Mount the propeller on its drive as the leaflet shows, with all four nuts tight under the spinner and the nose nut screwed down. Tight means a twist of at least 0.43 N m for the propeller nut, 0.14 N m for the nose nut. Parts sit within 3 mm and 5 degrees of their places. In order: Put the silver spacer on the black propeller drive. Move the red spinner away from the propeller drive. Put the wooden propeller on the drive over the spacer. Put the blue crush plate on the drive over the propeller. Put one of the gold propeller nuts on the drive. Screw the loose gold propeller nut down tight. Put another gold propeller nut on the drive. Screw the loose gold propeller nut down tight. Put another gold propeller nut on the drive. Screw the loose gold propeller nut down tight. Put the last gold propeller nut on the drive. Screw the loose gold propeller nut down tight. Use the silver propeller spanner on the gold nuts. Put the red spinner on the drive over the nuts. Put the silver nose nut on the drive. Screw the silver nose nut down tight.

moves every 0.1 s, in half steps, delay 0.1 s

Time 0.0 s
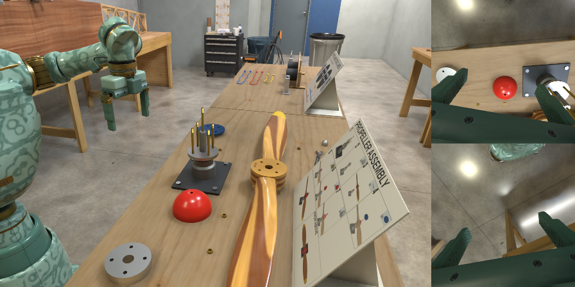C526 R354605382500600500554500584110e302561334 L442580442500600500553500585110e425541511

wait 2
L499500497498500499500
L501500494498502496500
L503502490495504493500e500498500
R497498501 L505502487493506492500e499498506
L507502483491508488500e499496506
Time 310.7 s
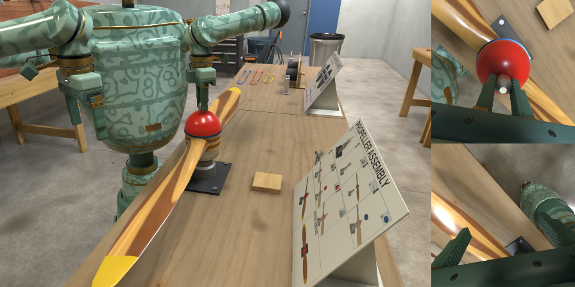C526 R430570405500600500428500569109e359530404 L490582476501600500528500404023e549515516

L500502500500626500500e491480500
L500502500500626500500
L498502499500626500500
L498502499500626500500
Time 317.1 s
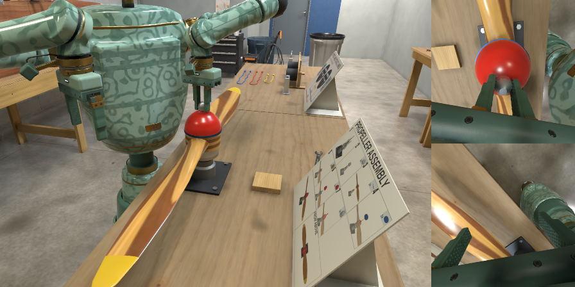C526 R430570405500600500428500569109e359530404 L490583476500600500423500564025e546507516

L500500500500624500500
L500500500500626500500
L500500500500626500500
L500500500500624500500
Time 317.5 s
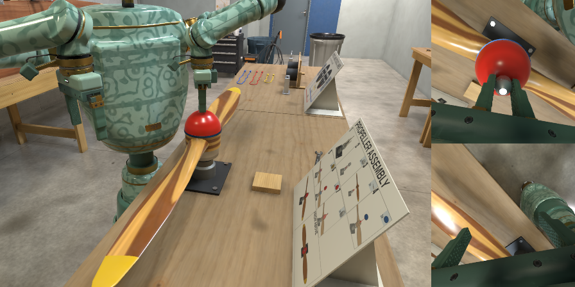C526 R430570405500600500428500569109e359530404 L490583475500600500502500600025e545504517

L500500500500626500500
L500500500500626500500
L500500500500626500500
L500500500500624500500
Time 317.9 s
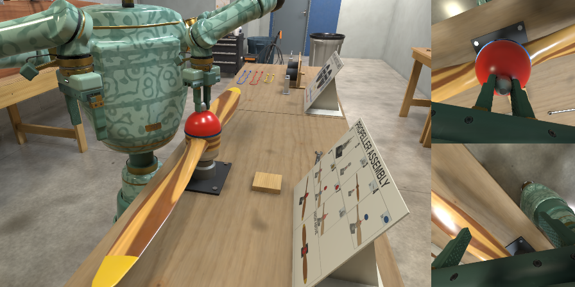C526 R430570405500600500428500569109e359530404 L490583475500600500579500561025e544503517

L500500500500608500515e493488501
L500500500500526500508
L500500500500434500500
L500498500500384500500
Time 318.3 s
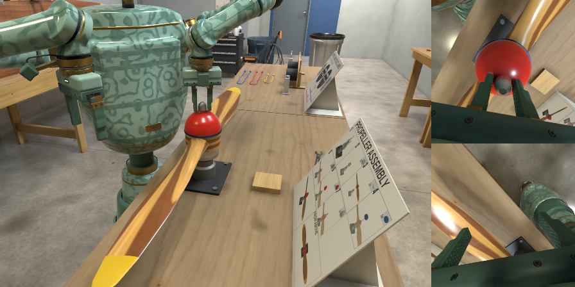C526 R430570405500600500428500569109e359530404 L490583475500600500598500522033e543501517

L500498500498376499500
L500500500498376499500
L499500502500376500500
L500498500500376500500e503504499
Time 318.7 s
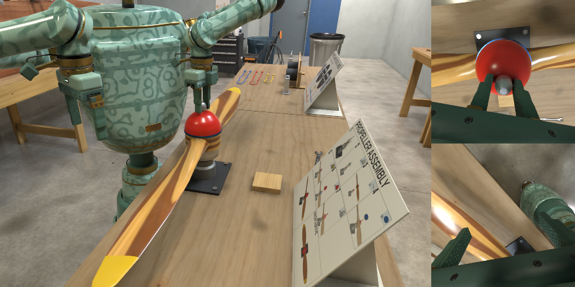C526 R430570405500600500428500569109e359530404 L490583475500600500544500590033e544503516

L500498500500376500500
L499498502500374500500
L499500502500376500500
L499498502500376500500
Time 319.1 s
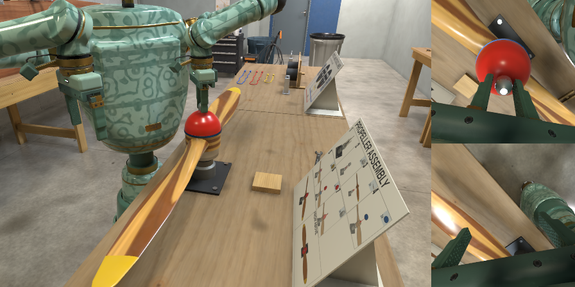C526 R430570405500600500428500569109e359530404 L490583475500600500458500591033e545505516

L500498500498374499500
L500500500498374499500e503508499
L499500502500374500500
L499500502500376500500
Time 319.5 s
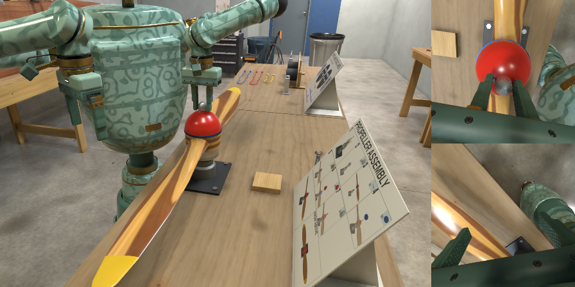C526 R430570405500600500428500569109e359530404 L490583475500600500403500524033e546507516

L500500500500374500500
L500500500498374499500
L501498503500374500500e503508502
L499498502500376500500
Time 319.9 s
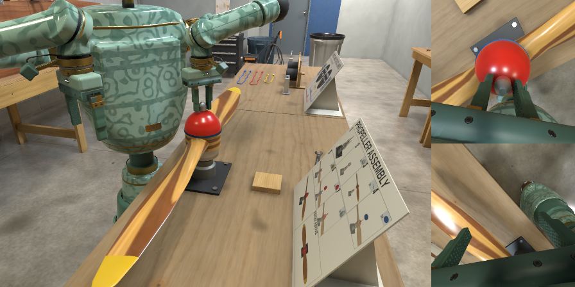C526 R430570405500600500428500569109e359530404 L490583476500600500429500430033e548511516

L499500502500378500500
L500500500500374500500
L500500500500374500500
L500500500500376500500
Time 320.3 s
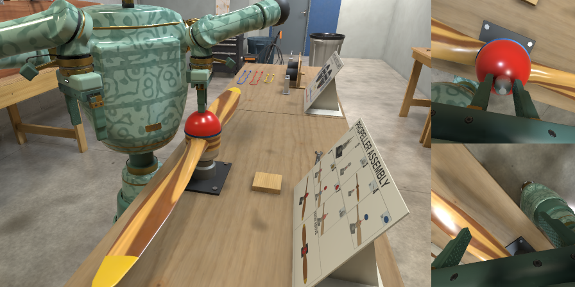C526 R430570405500600500428500569109e359530404 L490583475500600500498500400033e548513516

L499500502500384500500
L499500502500424500500
L499500502500470500500
hold
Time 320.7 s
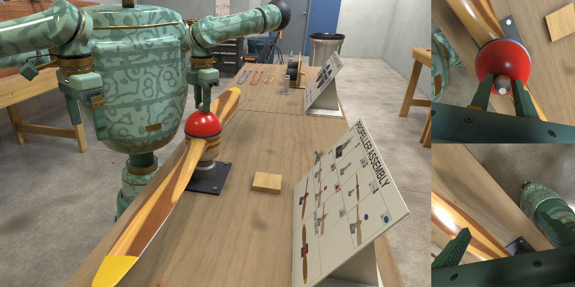C526 R430570405500600500428500569109e359530404 L490583475500600500561500421033e549517516

hold
L500500500500550500484
L500500500500600500500e495478502
L500498500500624500500
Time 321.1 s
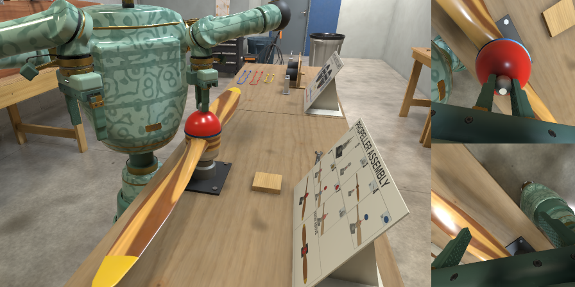C526 R430570405500600500428500569109e359530404 L490583476500600500542500409024e549517516

L500498500500624500500
L500498500500626500500
L500498500500626500490
L500498500500626500500
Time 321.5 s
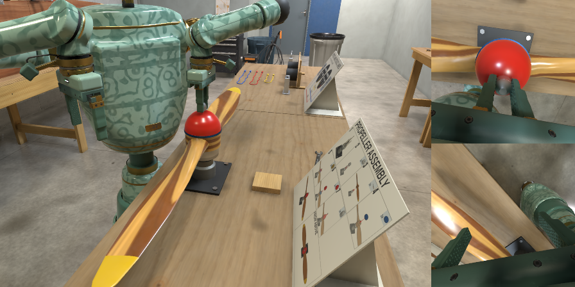C526 R430570405500600500428500569109e359530404 L490583476500600500455500411023e548513516

L500498500500626500500
L500498500500624500500e492476502
L500498500500624500500
L500498500500626500500
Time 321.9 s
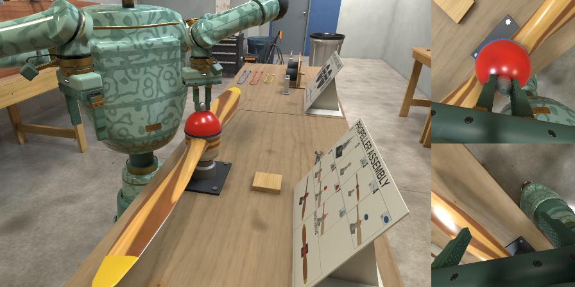C526 R430570405500600500428500569109e359530404 L490583476500600500400500491023e546508516

L500498500500624500500
L500498500500626500500
L499498502500624500500
L500498500500626500500
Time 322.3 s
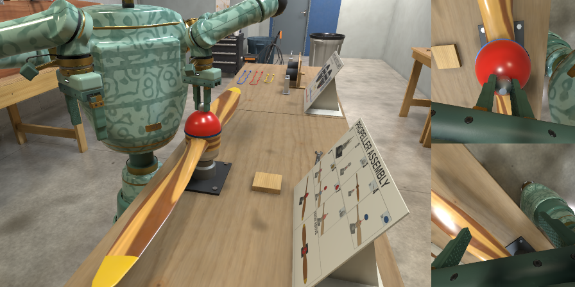C526 R430570405500600500428500569109e359530404 L490583476500600500423500563023e546506516

L500498500500626500500
L500498500500626500500e493484501
L500498500500624500500
L500500500500626500500
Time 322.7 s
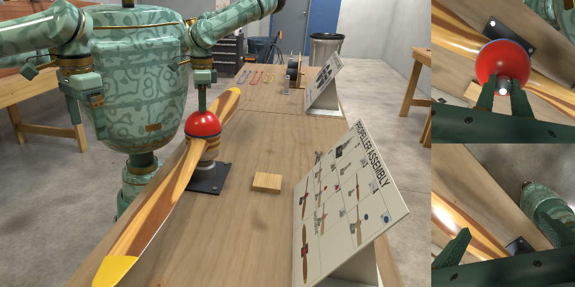C526 R430570405500600500428500569109e359530404 L490583475500600500502500600023e545504516

L500500500500624500500
L500500500500624500500
L500498500500626500500
L498498499500626500500
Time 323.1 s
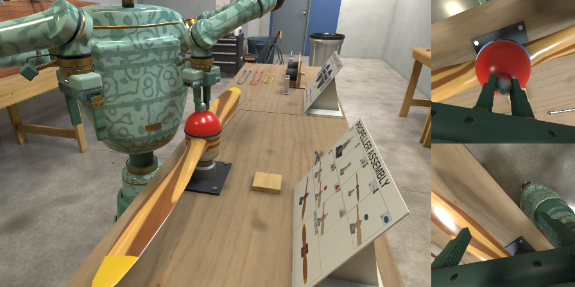C526 R430570405500600500428500569109e359530404 L490583475500600500579500561023e544502517

L498498499500608500515
L498498499500526500510e496492500
L498498499500434500500
L500500500500386500500
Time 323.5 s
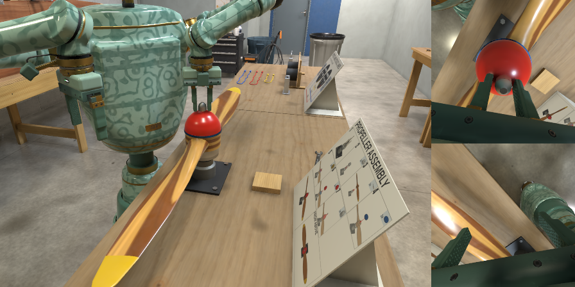C526 R430570405500600500428500569109e359530404 L490583475500600500598500522033e543501516

L502500501500374500500
L501498503500374500500
L501498503500376500500
L499498502500376500500e503504502
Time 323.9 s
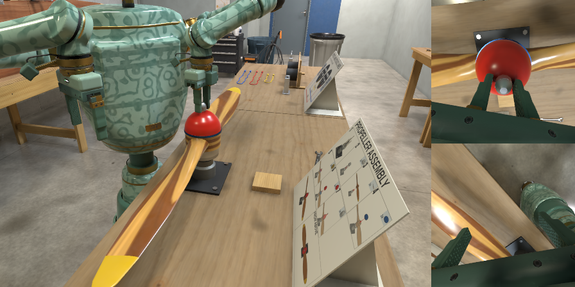C526 R430570405500600500428500569109e359530404 L490583475500600500545500590033e544503516

L500498500500376500500
L499500502500374500500
L501500503500376500500
L501500503500374500500
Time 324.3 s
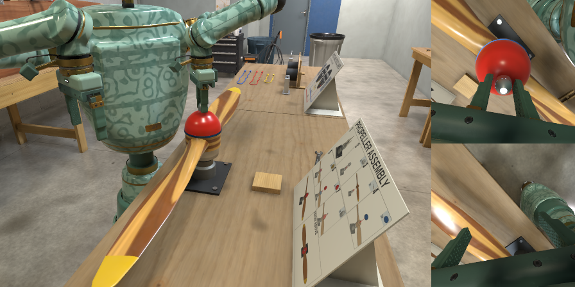C526 R430570405500600500428500569109e359530404 L490583476500600500448500585033e545505516

L499498502498376499500
L497500501498374499500
L499500502500376500500e503508499
L500500500500374500500
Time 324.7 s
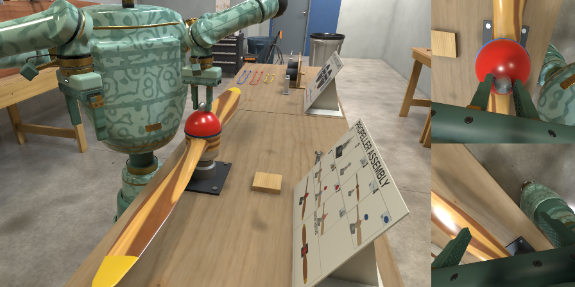C526 R430570405500600500428500569109e359530404 L490583476500600500403500524033e546507516

L501500498500374500500
L500500500500376500500
L500500500500374500500
L499500502500376500500
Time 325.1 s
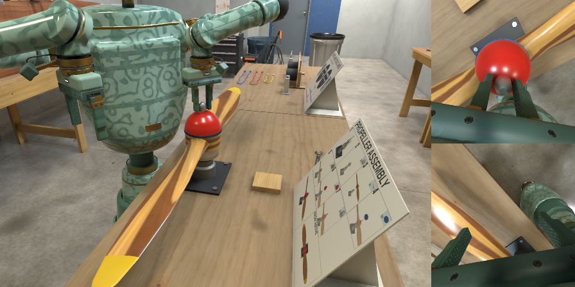C526 R430570405500600500428500569109e359530404 L490583476500600500428500430033e548511516

L500500500500376500500e503510499
L500500500500376500500
L500498500500374500500
L499498502500374500500
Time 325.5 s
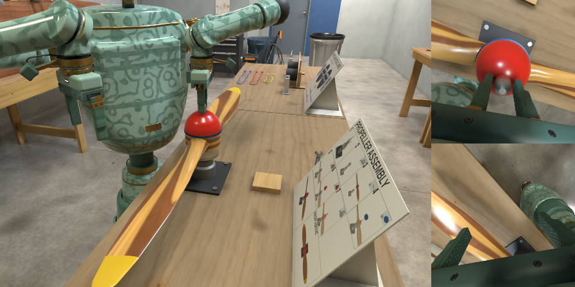C526 R430570405500600500428500569109e359530404 L490583475500600500498500400033e548513516

L499500502500384500500
L499500502500426500500
hold
L499498502500496500500
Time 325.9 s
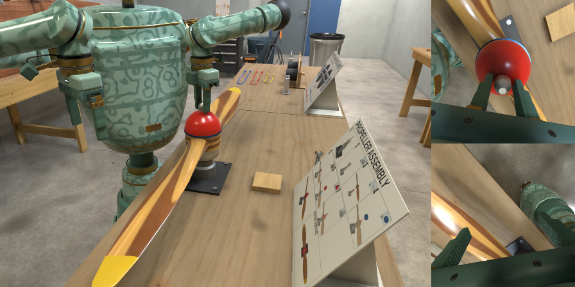C526 R430570405500600500428500569109e359530404 L490583475500600500561500420033e549517516

hold
hold
L500500500500550500483
L498500499500600500500
L500500500500624500500
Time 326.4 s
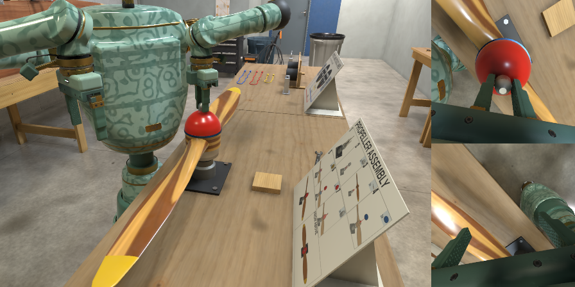C526 R430570405500600500428500569109e359530404 L490583476500600500542500409025e549516516

L500500500500626500500e491476500
L500500500501626498500
L500500500500626500500
L498500499500626500500
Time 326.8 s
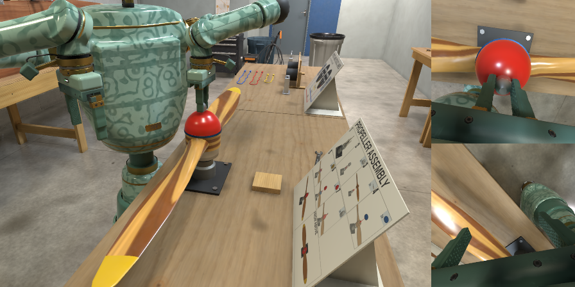C526 R430570405500600500428500569109e359530404 L490583476500600500455500411025e548512516

L498500499500624500500
L498500499500626500500
L500500500500624500500
L500500500500624500500e494480503
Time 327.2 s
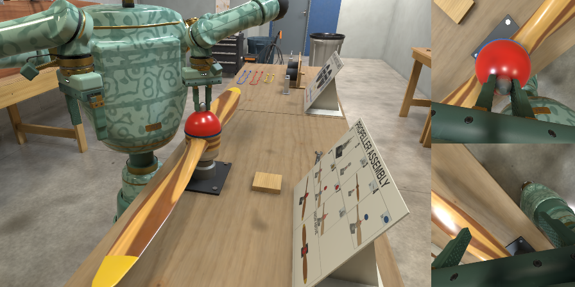C526 R430570405500600500428500569109e359530404 L490583476500600500402500479025e547509516

L500500500500626500500
L500500500500626500500
L500500500500626500500
L500500500500624500500
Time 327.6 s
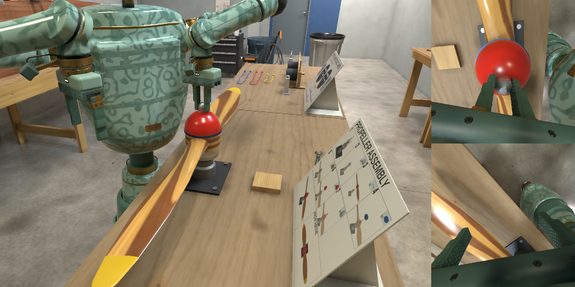C526 R430570405500600500428500569109e359530404 L490583476500600500423500564025e546506516

L500500500500624500500
L500500500500624500500
L500500500500626500500
L500500500500624500500e493486501
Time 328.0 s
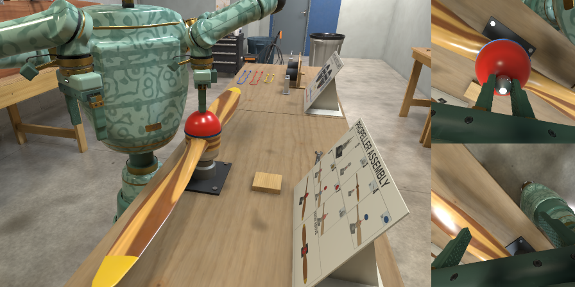C526 R430570405500600500428500569109e359530404 L490583475500600500501500600025e545504516

L500500500500626500500
L500500500500626500500
L500500500500628500500
L500500500500626500500
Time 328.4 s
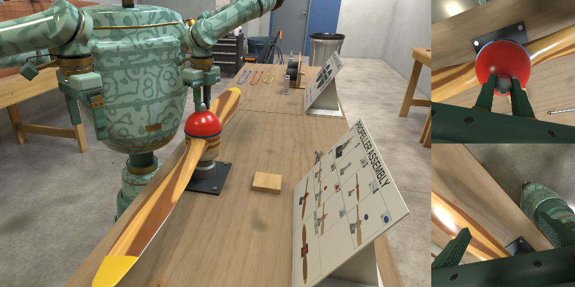C526 R430570405500600500428500569109e359530404 L490583475500600500579500561025e544502517

L500500500500608500514
L500500500500526500508
L500500500500434500500e498498499
L500498500500386500500
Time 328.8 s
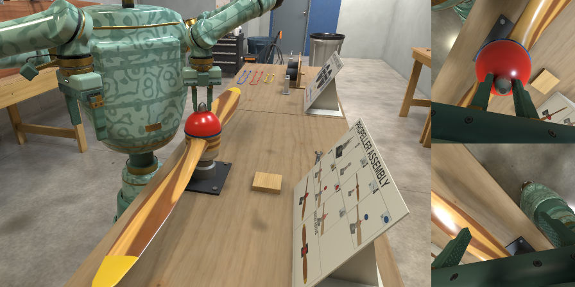C526 R430570405500600500428500569109e359530404 L490584475500600500598500522033e543501517

L500498500500376500500
L500498500500376500500
L499500502500376500500
L499500502500374500500
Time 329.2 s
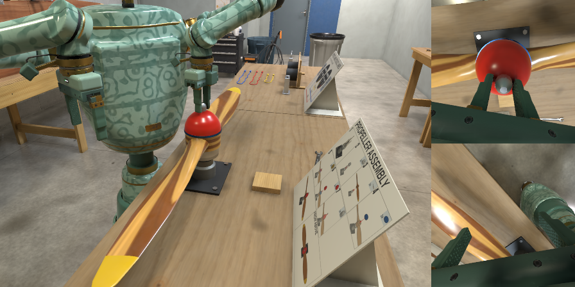C526 R430570405500600500428500569109e359530404 L490583475500600500546500589033e544502517

L499498502500374500500
L500498500500374500500e502502501
L499500502500376500500
L499500502500374500500
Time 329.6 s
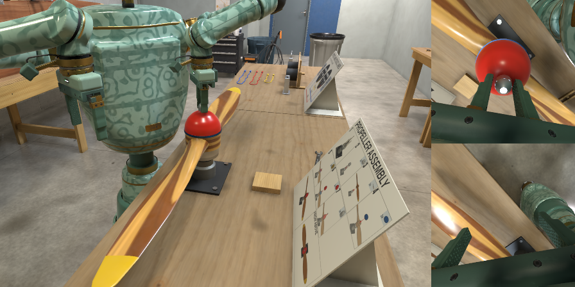C526 R430570405500600500428500569109e359530404 L490583475500600500449500586033e545504516

L499498502498374499500
L502498501498376499500
L500500500500378500500
L500500500500374500500
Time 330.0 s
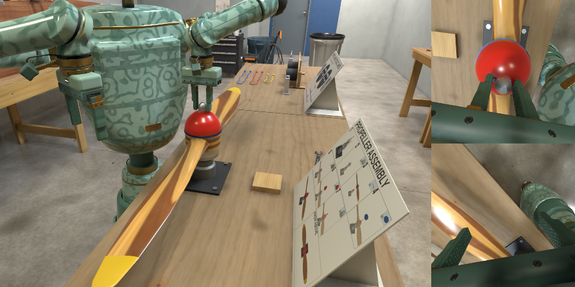C526 R430570405500600500428500569109e359530404 L490583476500600500403500524033e546506517

L500500500500376500500
L499500502500374500500e504510500
L497500501500376500500
L499498502500376500500
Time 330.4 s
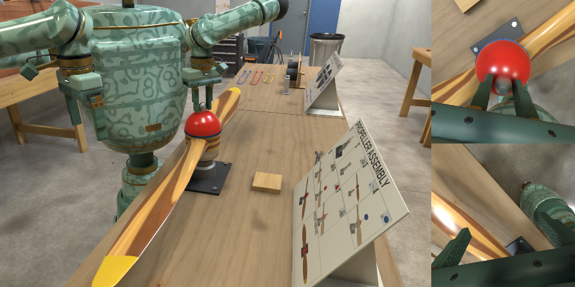C526 R430570405500600500428500569109e359530404 L490583476500600500420500439033e547509516

L500498500500374500500
L500498500500374500500
L499500502500374500500
L499500502500376500500e502516497
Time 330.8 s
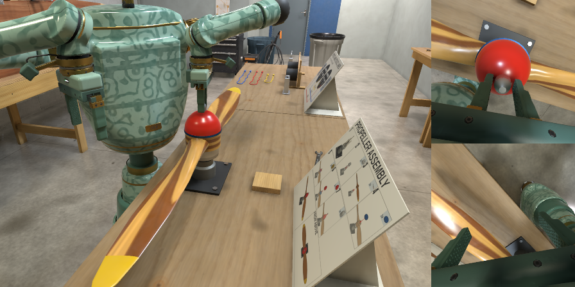C526 R430570405500600500428500569109e359530404 L490583475500600500498500400033e548513516

L499500502500382500500
L500500500500426500500
L500500500500472500500
hold
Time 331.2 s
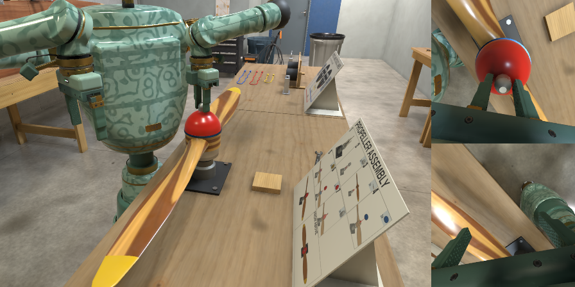C526 R430570405500600500428500569109e359530404 L490583475500600500560500420033e549516516

hold
L499500502500550500484
L499500502500600500500
L499500502500622500500
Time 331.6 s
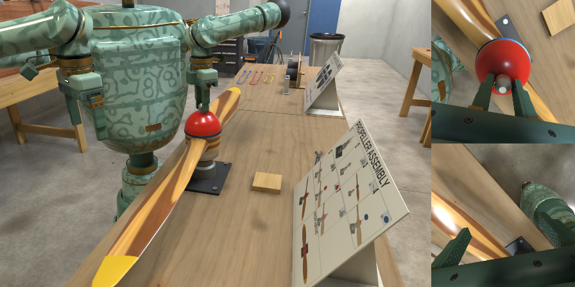C526 R430570405500600500428500569109e359530404 L490583476500600500541500409024e549516516

L500500500500624500500e491478500
L500500500500626500500
L500500500500624500500
L500500500500624500490
